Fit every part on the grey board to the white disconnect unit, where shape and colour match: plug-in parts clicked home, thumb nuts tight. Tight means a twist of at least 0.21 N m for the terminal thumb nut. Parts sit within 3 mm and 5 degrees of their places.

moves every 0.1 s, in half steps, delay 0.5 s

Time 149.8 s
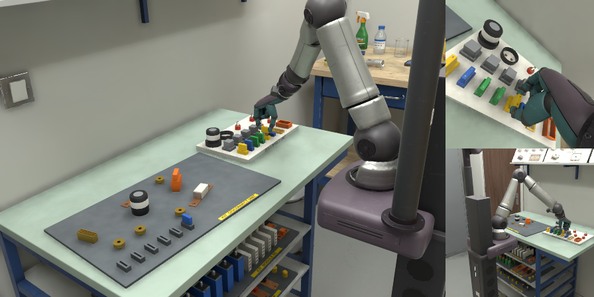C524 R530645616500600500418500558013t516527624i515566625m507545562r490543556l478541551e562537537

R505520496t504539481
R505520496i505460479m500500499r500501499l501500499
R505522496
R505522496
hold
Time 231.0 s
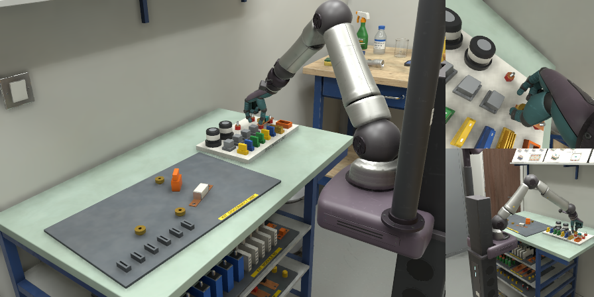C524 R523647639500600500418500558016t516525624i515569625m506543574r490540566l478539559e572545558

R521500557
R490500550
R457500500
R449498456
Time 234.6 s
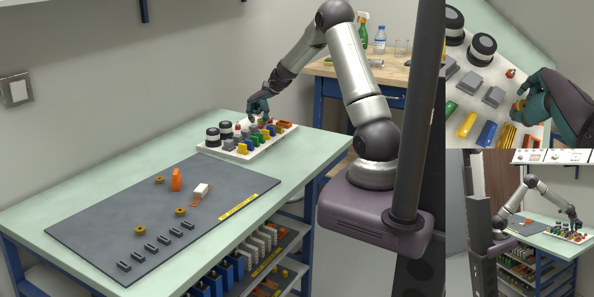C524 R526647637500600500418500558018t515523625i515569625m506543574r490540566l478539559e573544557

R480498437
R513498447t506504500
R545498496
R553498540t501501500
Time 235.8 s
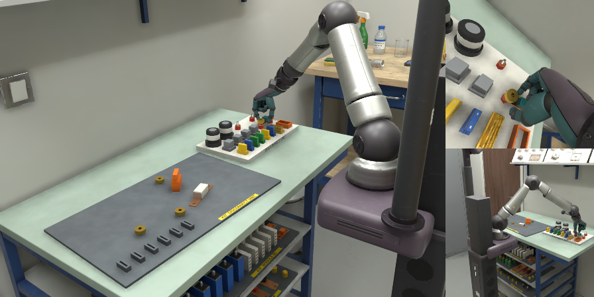C524 R530648645500600500418500558017t515524624i515570625m506543574r490540566l478539559e575547561

R522500559
R492500549
R457498500
R446498459
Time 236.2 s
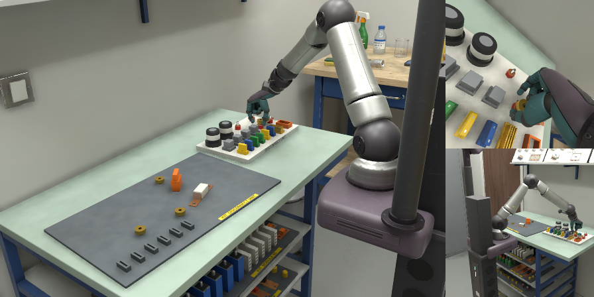C524 R526647638500600500418500558018t515523624i515569625m506543574r490540566l478539559e574544557

R461498452
R474498467
Rt504507499
Rt501502499
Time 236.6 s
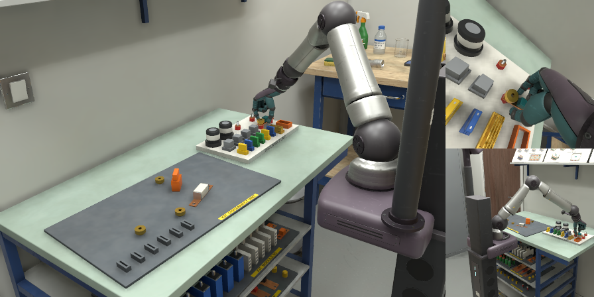C524 R530648645500600500418500558017t515524624i515570625m506543574r490540566l478539559e575547561

R502498499
R505498496t499499500
R519498485
R539498478
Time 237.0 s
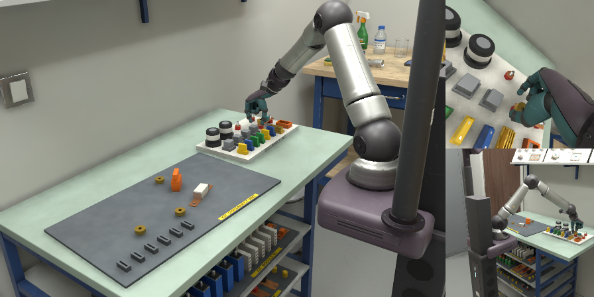C524 R523648639500600500418500558019t515523625i515569625m506543574r490540566l478539559e572545558

R554498504
R553498540
R522500559
R492500552
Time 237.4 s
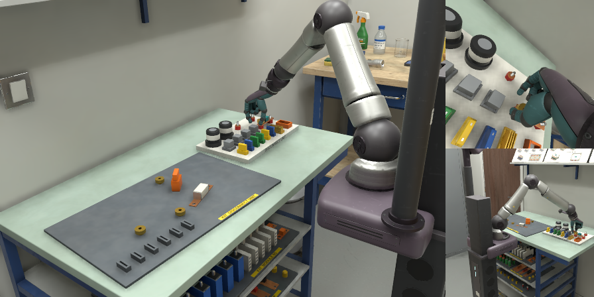C524 R523648639500600500419500558017t515524624i515569625m506543574r490540566l478539559e572545558

R457500500
R449498456
R480498437
R513498447t506504500
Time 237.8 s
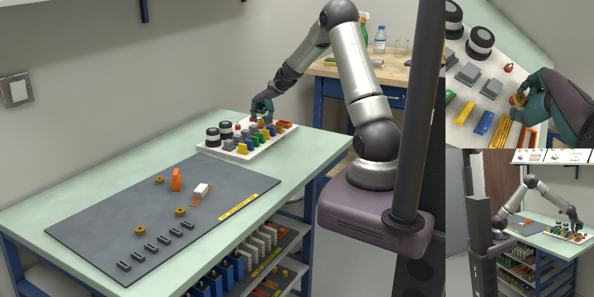C524 R530647641500600500418500558020t515524624i515574626m506543574r490540566l478539559e576544558

R545500496t504504500
R553500540t501501500
R522500559
R492500549t499500500e474528525
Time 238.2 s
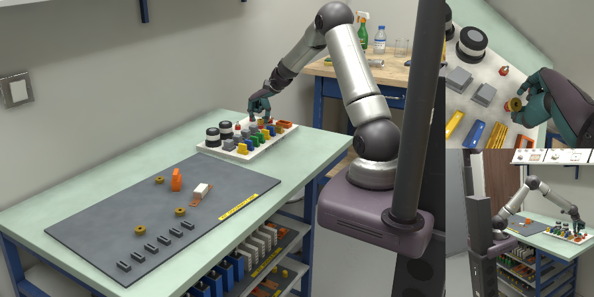C524 R526648641500600500419500558022t510519624i515569625m506543574r490540566l478539559e573547560

R457498500e466508498
R449498456
R480498437
R513498447t506504500
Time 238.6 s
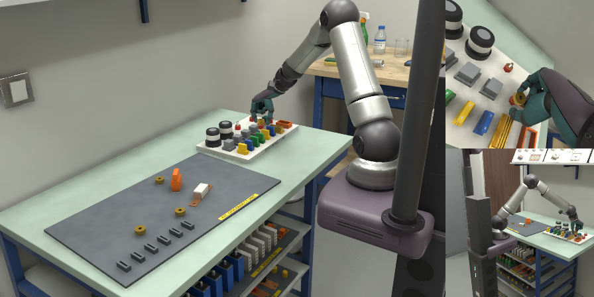C524 R530648641500600500418500558019t516524624i515574626m506543574r490540566l478539559e576545558

R545498496t504504500
R553498540t501501500
R521500557
R492500549t499500500
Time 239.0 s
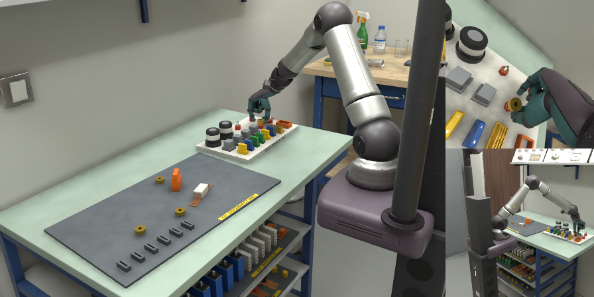C524 R526648641500600500419500558022t510519624i515569625m506543574r490540566l478539559e573547560

R457500500
R450498458
R481498439
R513498447t507504500
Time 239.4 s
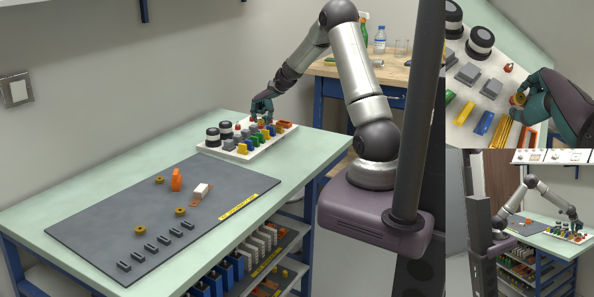C524 R530647641500600500418500558019t516524624i515574626m506543574r490540566l478539559e576544558

R545498496500496500500
R552498541500490500500t501501500
R521500560500486500500
R489500549502486499500t499500500
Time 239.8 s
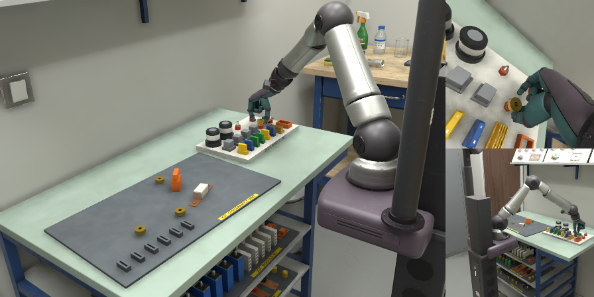C524 R526648642500600500419500558022t509519624i515569625m506543574r490540566l478539559e573547560

R456500496500486500500
R453498455500484500500t500498500i500501500
R485496471500474500500
R516496508500464500500e515522529
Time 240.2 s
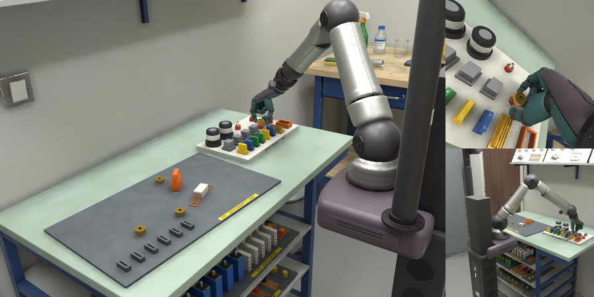C524 R530648641500600500416500555019t516525624i515573626m506543574r490540566l478539559e576545559

R528498516500456500500t503505499e518528537
R518498497500456500500
R505498481500468503500t500501500
Rt499500500
